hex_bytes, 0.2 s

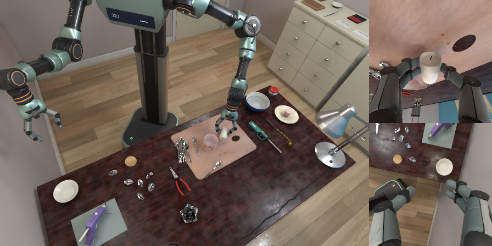R -486 767 509, 25 94 -24, -70 0 -72, 62, tips 0 -40 146, 12 39 146, -12 39 146. L 290 1014 715, -9 94 -33, 97 0 -26, 34, tips 0 26 145, 12 -25 146, -12 -26 146. Camera 1830, 5 80 60, 100 -7 0

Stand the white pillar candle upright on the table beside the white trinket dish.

8008008008008008008198008008008008008008008008007D980F7F08078157D0D9B800800800800800800800800800
